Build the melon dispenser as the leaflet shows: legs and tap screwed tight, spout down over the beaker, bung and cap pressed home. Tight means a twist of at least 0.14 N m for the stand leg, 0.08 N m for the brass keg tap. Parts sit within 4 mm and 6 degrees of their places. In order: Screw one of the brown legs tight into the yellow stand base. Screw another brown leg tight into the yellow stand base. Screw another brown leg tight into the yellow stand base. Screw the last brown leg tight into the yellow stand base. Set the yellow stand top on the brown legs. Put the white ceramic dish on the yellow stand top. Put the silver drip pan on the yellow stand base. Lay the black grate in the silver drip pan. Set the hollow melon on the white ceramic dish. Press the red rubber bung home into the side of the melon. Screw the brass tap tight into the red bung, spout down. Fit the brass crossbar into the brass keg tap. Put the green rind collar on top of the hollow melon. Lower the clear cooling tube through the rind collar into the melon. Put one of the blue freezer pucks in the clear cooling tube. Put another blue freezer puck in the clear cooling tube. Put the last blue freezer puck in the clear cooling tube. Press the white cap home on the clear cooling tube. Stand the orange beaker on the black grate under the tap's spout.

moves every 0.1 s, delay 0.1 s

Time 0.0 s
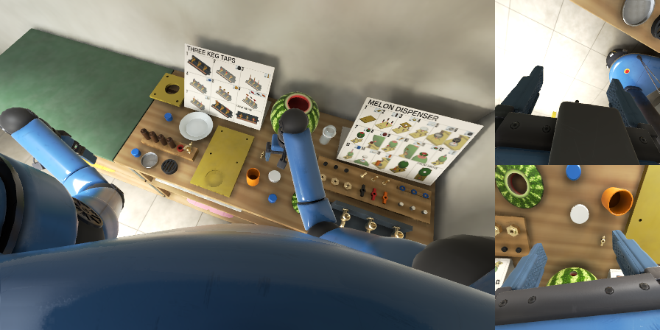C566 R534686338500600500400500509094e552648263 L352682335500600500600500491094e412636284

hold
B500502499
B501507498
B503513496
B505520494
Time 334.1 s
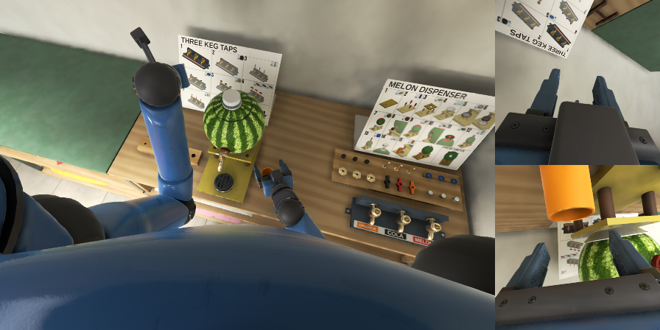C566 R521689332479550584403500476085e573645215 L451614365480564574404503472050e455645283

R499527501
R500529500
R500523499
R500515500
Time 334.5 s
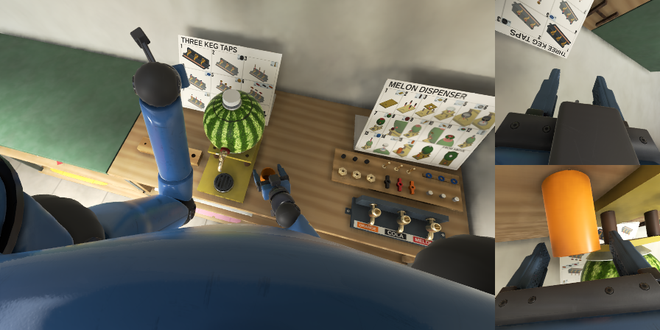C566 R521701332479550584403500476085e572646217 L451614365480564574404503472050e455645283

R500508500
hold
hold
R500500499499500500468
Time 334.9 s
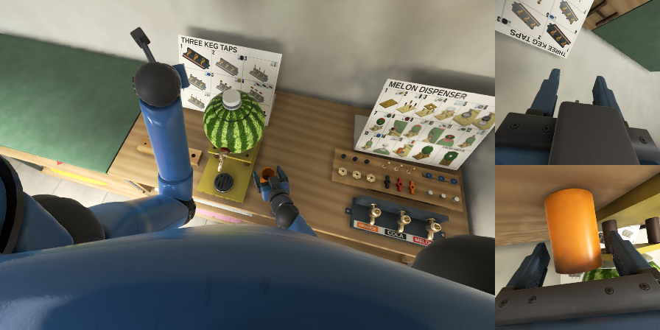C566 R521703333479550584403500476085e571647218 L451614365480564574404503472050e455645283

hold
hold
hold
hold
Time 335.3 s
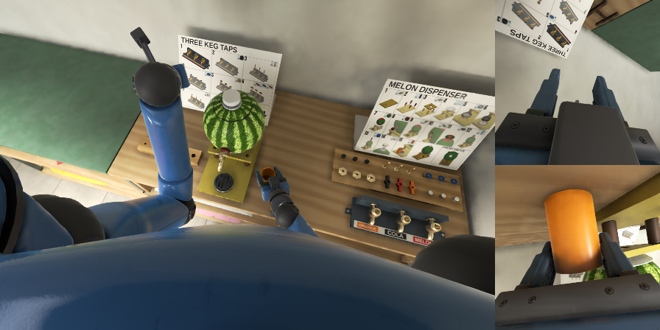C566 R521703332479550584403500476059e571647218 L451614365480564574404503472050e455645283

hold
hold
R500499500500500500493
R500499500500500500504
hold
R500500500
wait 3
R500491500
R499482500
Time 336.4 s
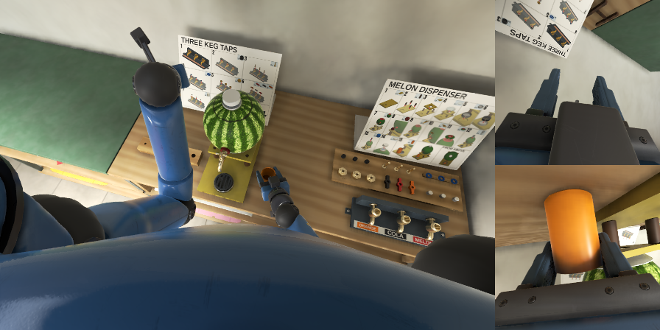C566 R521702332479550584403500476059e571647218 L451614365480564574404503472050e455645283

R498479498501498499500
R494477497502496498500
R485478493502492498500
R476481489501487498500
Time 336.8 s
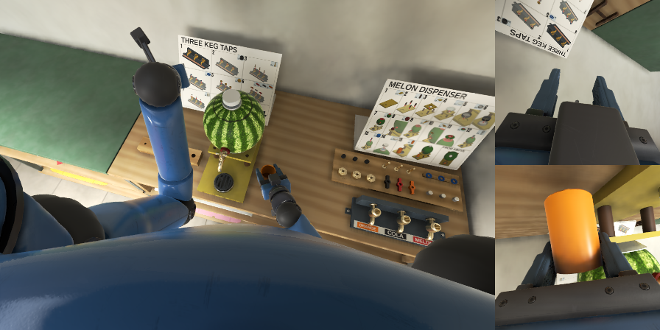C566 R519694332477550584404502473059e573646216 L451614365480564574404503472050e455645283

R469485486500484498500
R465489483499483498500
R463492479498483501500
R462494477497483504500
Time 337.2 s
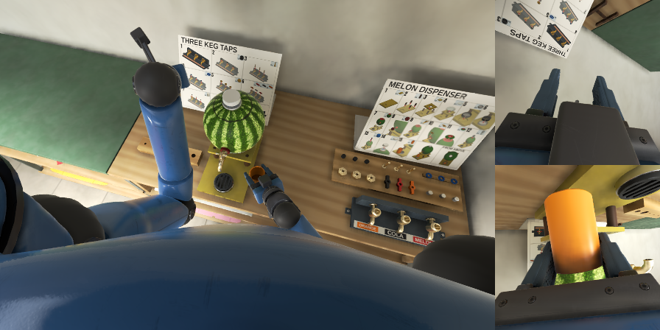C566 R507687326461551577412505453059e576645216 L451614365480564574404503472050e455645283

R464500477498484504500
R469505479499487503500
R479510486500490501500
R489511492501494500500
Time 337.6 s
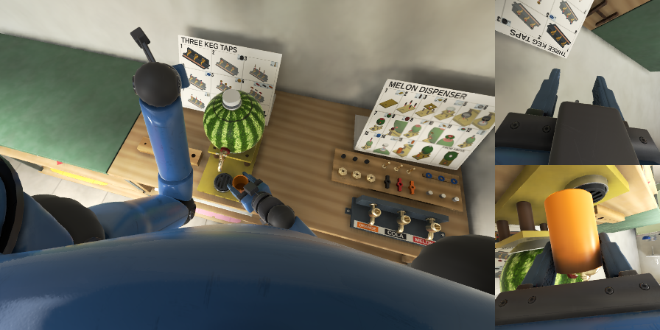C566 R490687315441550564426499432059e578646219 L451614365480564574404503472050e455645283

R496507496500497500500
R499503499
hold
hold
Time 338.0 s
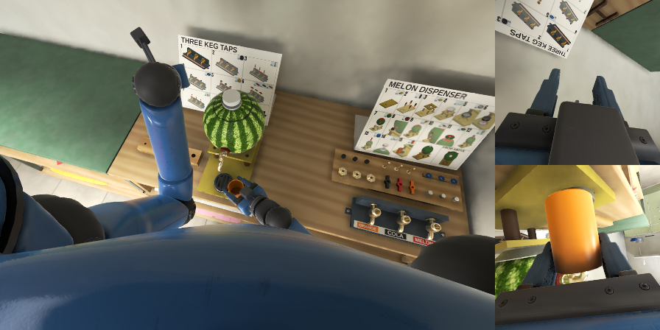C566 R488690314439550561429500429059e577646220 L451614365480564574404503472050e455645283

R494500506
R487500513
R483501517500500499500
R481501519
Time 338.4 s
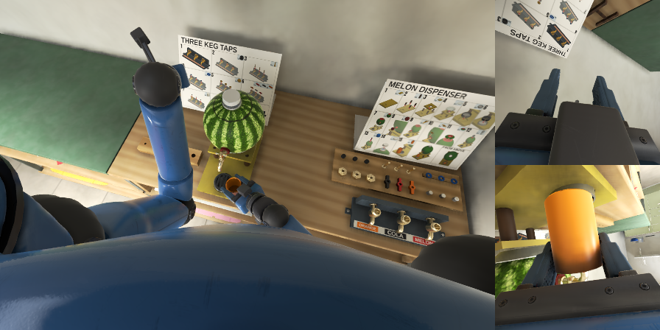C566 R485690317439550561429500429059e575647223 L451614365480564574404503472050e455645283

R480501519
R482501517
R488502512
R494504507
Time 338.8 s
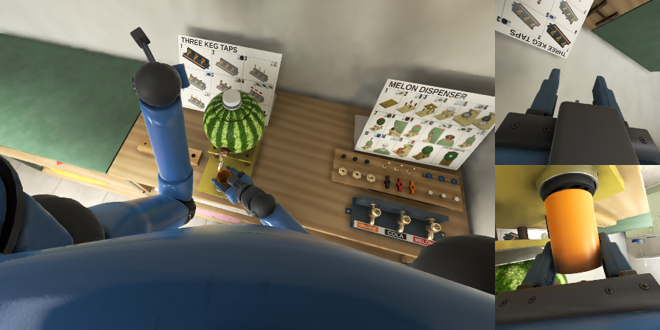C566 R477691326439551561429500429059e566650232 L451614365480564574404503472050e456645283

R498506503
R500507500
R500504499
hold
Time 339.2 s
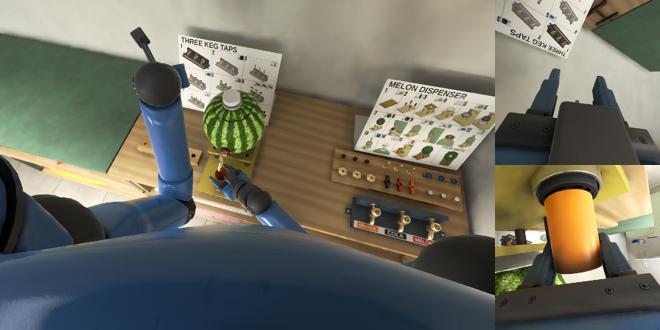C566 R475694327439551561429500429059e565650233 L451614365480564574404503472050e455645283

R500500500
hold
R500500500500500500520
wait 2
R500500500
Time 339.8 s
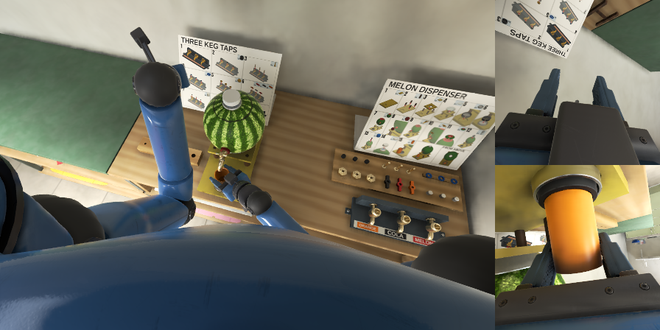C566 R475694327439551561429500429074e565650233 L451614365480564574404503472050e455645283

hold
hold
R505498495
R511497489
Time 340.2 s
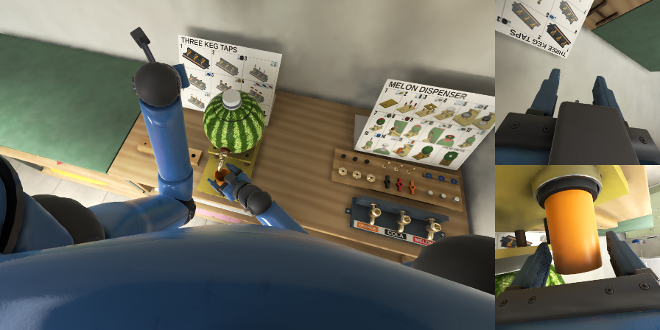C566 R476694326439551561429500429079e566650232 L451614365480564574404503472050e456645283

R514497485
R516496483
R520495480
R523493477
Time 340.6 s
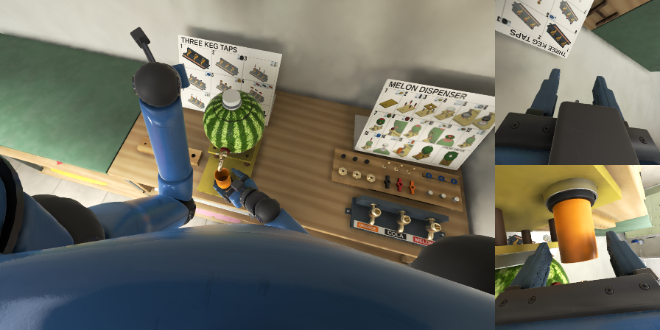C566 R484692318439551561429500429079e573648225 L451614365480564574404503472050e455645283

R521491479
R518488482500500499500
R517481483
R517475483499499499500
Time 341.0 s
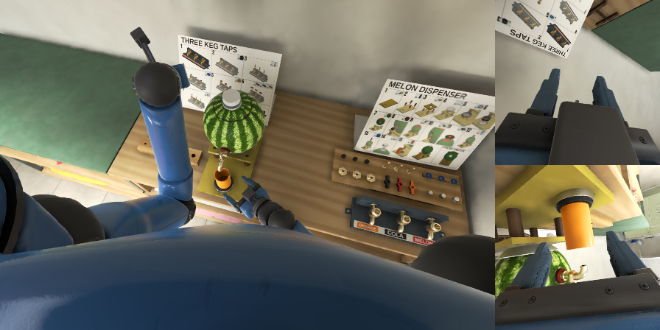C566 R492687311440551561429501429079e579645218 L451614365480564574404503472050e455645283

R514479486
R509485490
R504492494
hold
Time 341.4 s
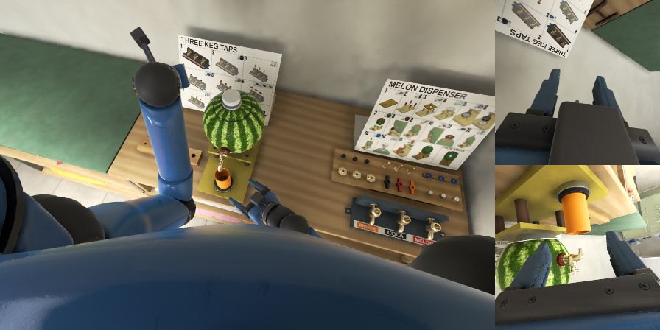C566 R497679305439552560430501429079e585640210 L451614365480564574404503472050e455645283

hold
hold
hold
hold
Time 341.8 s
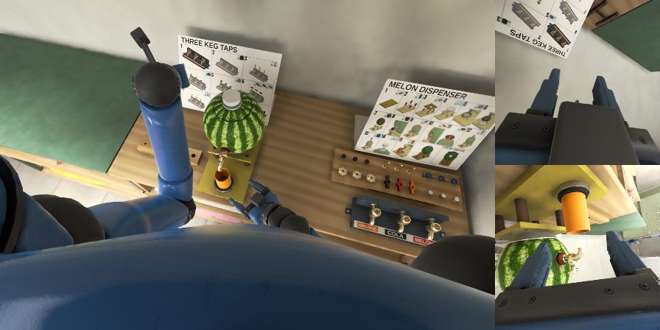C566 R497679305439552560430501429079e586640210 L451614365480564574404503472050e455645283

hold
hold
hold
hold
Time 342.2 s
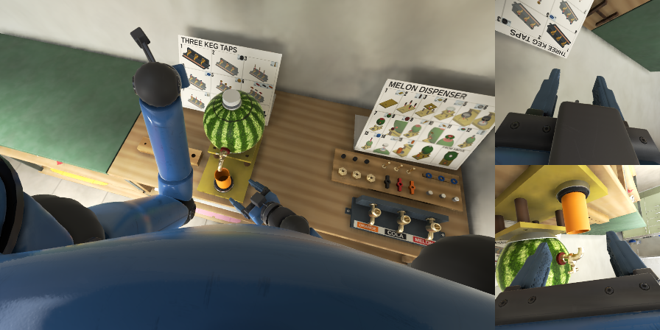C566 R497679305439552560430501429079e586640210 L451614365480564574404503472050e455645283

done
